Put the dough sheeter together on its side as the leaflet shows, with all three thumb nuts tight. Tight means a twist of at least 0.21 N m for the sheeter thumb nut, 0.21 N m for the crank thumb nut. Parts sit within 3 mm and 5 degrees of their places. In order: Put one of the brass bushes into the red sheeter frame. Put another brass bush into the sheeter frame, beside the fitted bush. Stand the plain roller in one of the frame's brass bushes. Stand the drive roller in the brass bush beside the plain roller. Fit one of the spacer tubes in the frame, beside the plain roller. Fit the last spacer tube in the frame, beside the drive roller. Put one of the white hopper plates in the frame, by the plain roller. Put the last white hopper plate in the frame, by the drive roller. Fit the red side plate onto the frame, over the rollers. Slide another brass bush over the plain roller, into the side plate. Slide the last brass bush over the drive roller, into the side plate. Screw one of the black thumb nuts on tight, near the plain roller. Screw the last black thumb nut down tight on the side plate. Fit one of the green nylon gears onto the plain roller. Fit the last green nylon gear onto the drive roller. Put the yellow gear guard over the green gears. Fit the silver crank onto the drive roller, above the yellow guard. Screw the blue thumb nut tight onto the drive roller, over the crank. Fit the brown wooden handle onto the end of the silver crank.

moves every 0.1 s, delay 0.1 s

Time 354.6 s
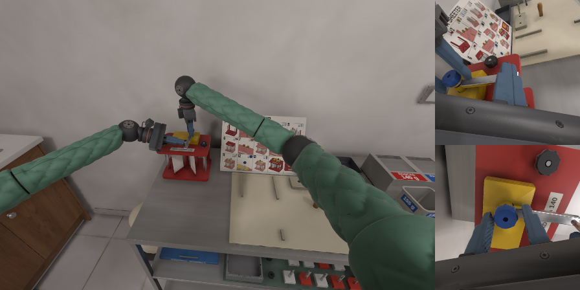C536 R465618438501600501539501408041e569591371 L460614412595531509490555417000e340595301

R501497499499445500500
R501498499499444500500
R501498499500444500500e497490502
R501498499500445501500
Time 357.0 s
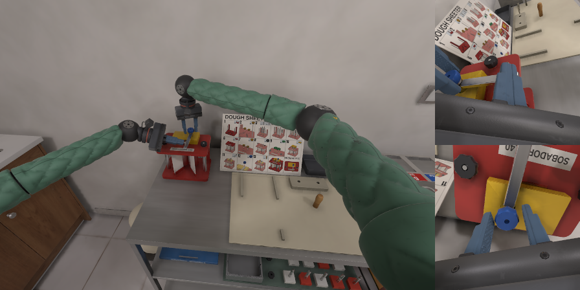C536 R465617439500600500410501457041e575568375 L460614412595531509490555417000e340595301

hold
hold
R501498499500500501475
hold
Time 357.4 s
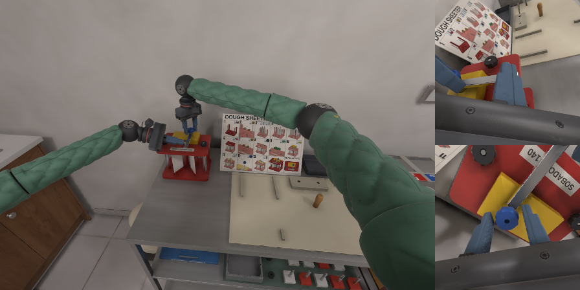C536 R465617439500600500426501432041e575568375 L460614412595531509490555417000e340595301

hold
hold
hold
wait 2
R501499498500522500500
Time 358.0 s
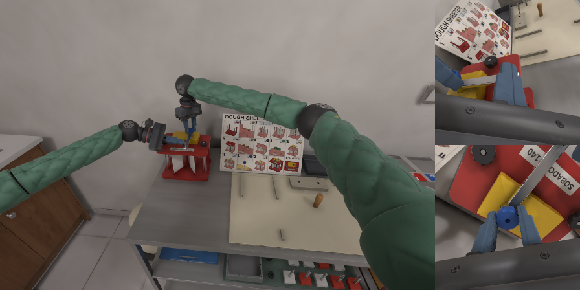C536 R465617439500600500426500432029e575568375 L460614412595531509490555417000e340595301

R501499498500544500500e489506501
R501499498500555500500
R501499499500555500500
R501499499500555500500e488507501
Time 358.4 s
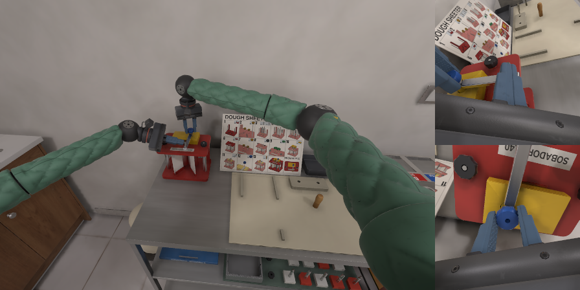C536 R465617438500600501403500476029e575569374 L460614412595531509490555417000e340595301

R502499499500556500500
R502499498500555500500
R502499498500555500500e491508500
R502499499500555500500
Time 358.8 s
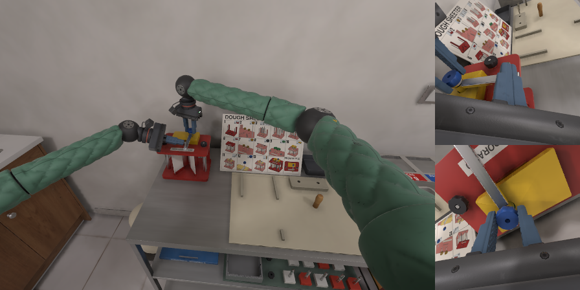C536 R465617438500600501414500552029e575572374 L460614412595531509490555417000e340595301

R502499499499555500500
R501499499499554500500
R501498498500556500500e489508500
R501498498500555500500
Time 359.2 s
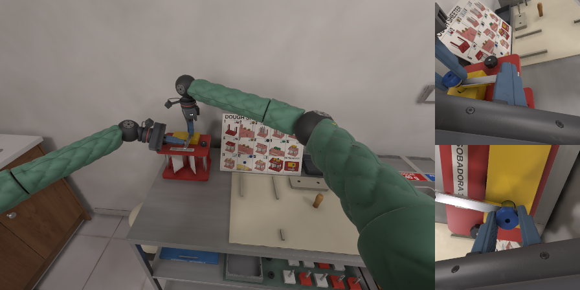C536 R465617438500600501477499597029e574574374 L460614412595531509490555417000e340595301

R502498499500556501500
R501498499500554501500e489509500
R501498499500555500500
R501498499500556500500
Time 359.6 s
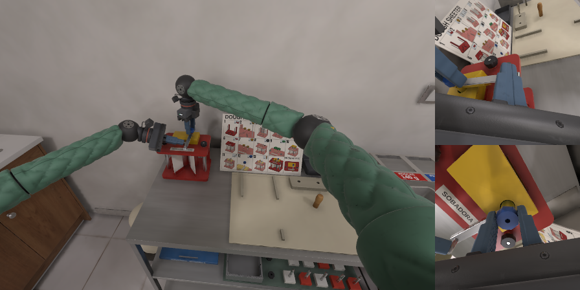C536 R465617438500600501552499585029e574577373 L460614412595531509490555417000e340595301

R502498499500555501500e490511499
R502498499500555501500
R501498499500555500500
R501498499500555500500e487509500
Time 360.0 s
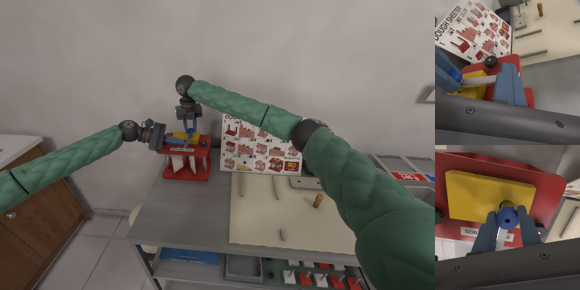C536 R465617438500600500597500522029e573581373 L460614412595531509490555417000e340595301

R500498498500555500500
R501498498500555500500
R501498498500555500500e486511499
R501498498500556500500
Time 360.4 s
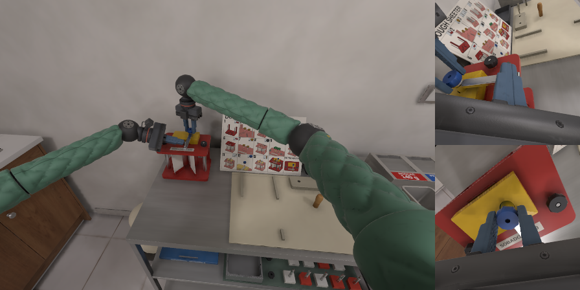C536 R465617438500600500585500447029e571585372 L460614412595531509490555417000e340595301

R502498498500554500500
R502498498500554500500e487512498
R501498499500548500514
R501498499500511500513
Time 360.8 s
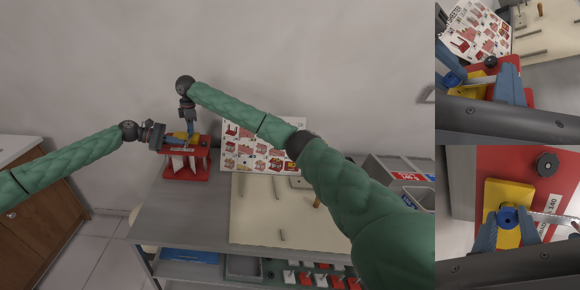C536 R465617438500600501521501402029e569590371 L460614412595531509490555417000e340595301

R501498499499471500500e493492503
R501498499499449500500
R502499499500445500500
R502499499500444500500e497488503
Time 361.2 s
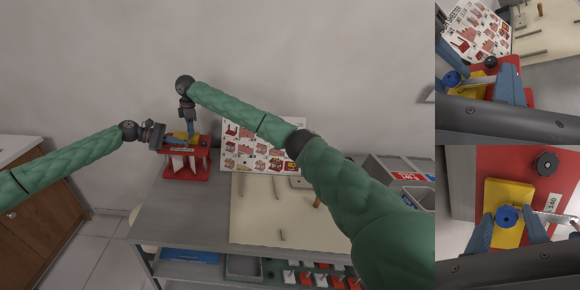C536 R465617438501600500539500408042e570588372 L460614412595531509490555417000e340595301

R502498499500445500500
R501498499500445500500
R500499499500446500500e494491503
R501498499499446500500
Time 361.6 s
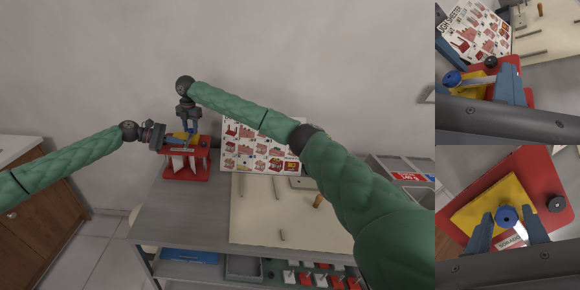C536 R465618438501600501594500465042e572584372 L460614412595531509490555417000e340595301

R501498499499444500500
R501498499500444500500e494492502
R501498499500445500500
R502498499500445500500
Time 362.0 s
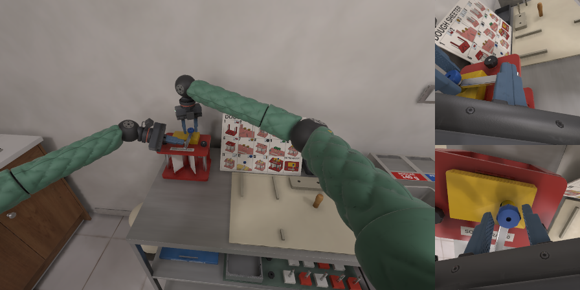C536 R464617438501600500591499541042e573579373 L460614412595531509490555417000e340595301

R502499499500445500500e494493502
R502498499500446500500
R502497499500446500500
R501499498499445500500
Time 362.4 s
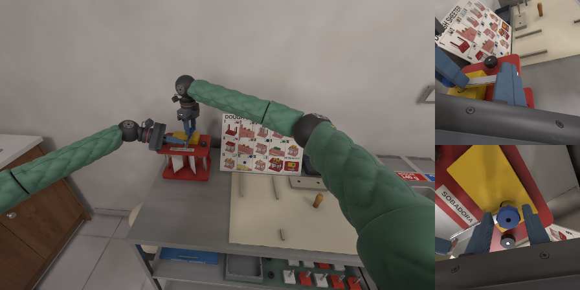C536 R465617438501600501535499594042e574575374 L460614412595531509490555417000e340595301

R501499499500444500500e492494502
R501499499500444500500
R502497499500445500500
R501498498500444500500
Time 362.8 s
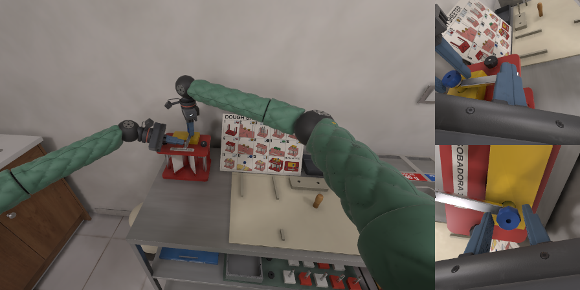C536 R465617438500600500458500591042e574573374 L460614412595531509490555417000e340595301

R501499498500445500500e491496502
R501499499500446500500
R501497500500445500500
R501498499500445500500e492497501
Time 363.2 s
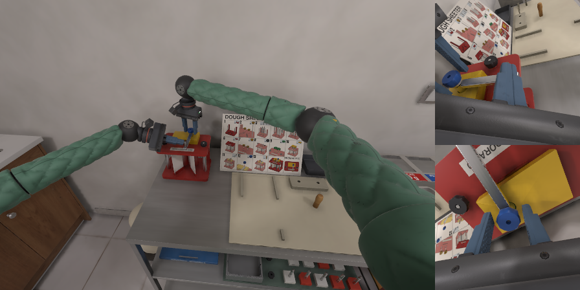C536 R465617438500600500405500533042e575570374 L460614412595531509490555417000e340595301

R501498498500446500500
R502498499500446500500
R501498499500448500500e492498501
R501498499500466500500
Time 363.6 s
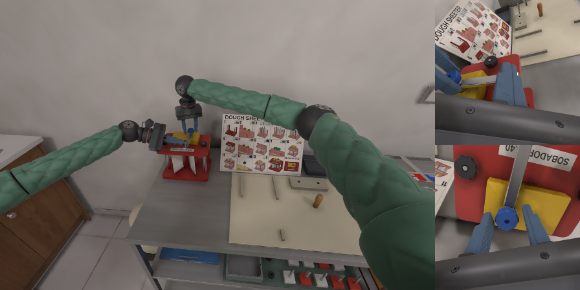C536 R465617438500600500410501457042e575569374 L460614412595531509490555417000e340595301

R501498499
R501499499500498501500
R501498499500500501474
R502498499
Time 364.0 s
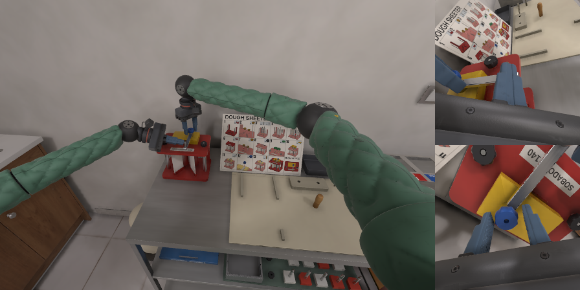C536 R465617438500600500427500432042e575567375 L460614412595531509490555417000e340595301

hold
hold
hold
hold
R501499499500522500500
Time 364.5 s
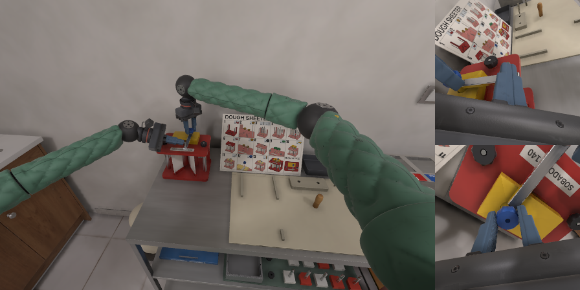C536 R465617439500600500427500432029e575567375 L460614412595531509490555417000e340595301

R501499499500544500500
R501499499500554500500e489506501
R501499498500554500500
R502499498500554500500
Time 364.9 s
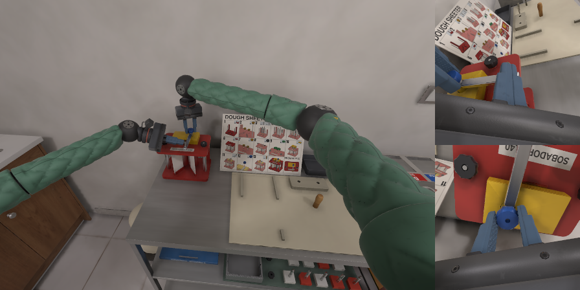C536 R465617439500600500403500475029e575569374 L460614412595531509490555417000e340595301

R502499499500556500500
R502499499500556500500e488508501
R501499499499554500500
R501499499499554500500
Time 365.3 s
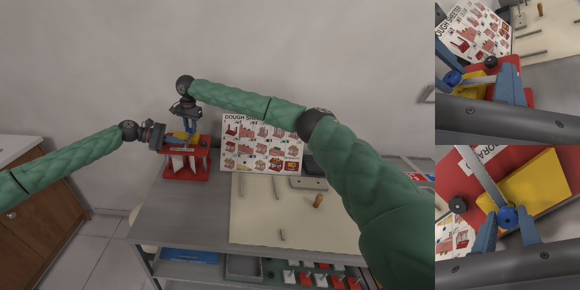C536 R465617438500600501414499552029e575571374 L460614412595531509490555417000e340595301

R501499499500555500500e488506501
R502499498500555500500
R502499499500555500500
R501499499499554500500
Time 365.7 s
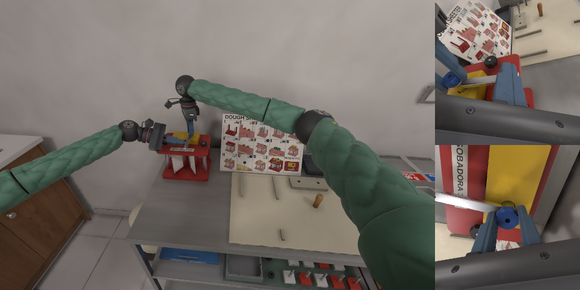C536 R465617438500600501477499597029e575573374 L460614412595531509490555417000e340595301

R501499499499555500500e488508500
R501499498500555500500
R501499498500556500500
R501499498500555501500
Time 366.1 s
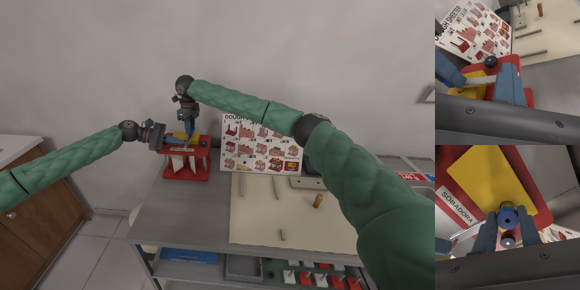C536 R465617439501600501552499585029e573576374 L460614412595531509490555417000e340595301

R501498499500555501500e488510500
R501498499500555501500
R501498499500555500500
R501498498500555500500e489510499
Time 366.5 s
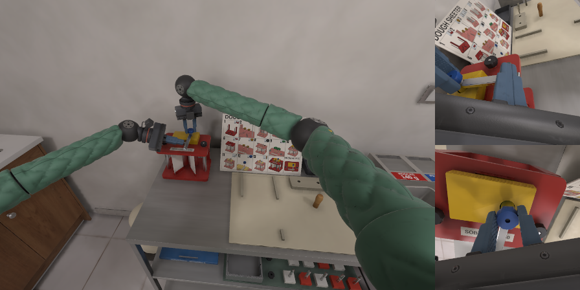C536 R464617439500600500597499522029e572580373 L460614412595531509490555417000e340595301

R501498498500554500500
R502498498500555500500
R502498499500556500500e487510499
R502498499500556500500
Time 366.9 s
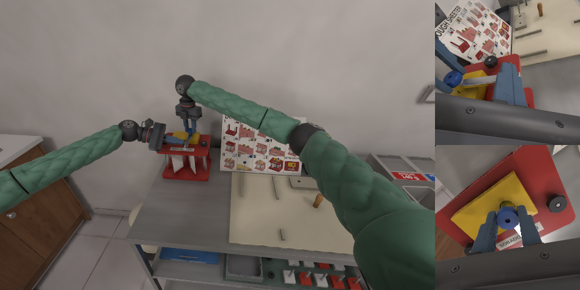C536 R465617438500600500585500447029e571584372 L460614412595531509490555417000e340595301

R501498499500555500500
R501498498500555500500e487512498
R501498499500548500515
R501498499500512500512
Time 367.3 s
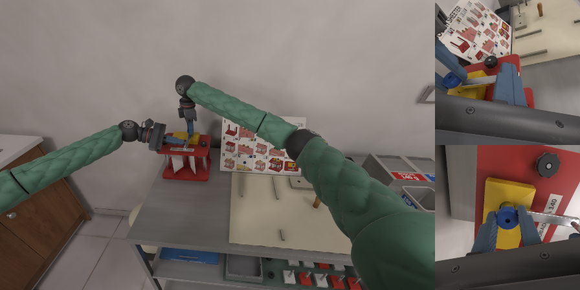C536 R465617438500600500522500402029e569589371 L460614412595531509490555417000e340595301

R501498499500471500500
R502498499500449500500e497489503
R502499499500445500500
R501498499500444500500e496486504
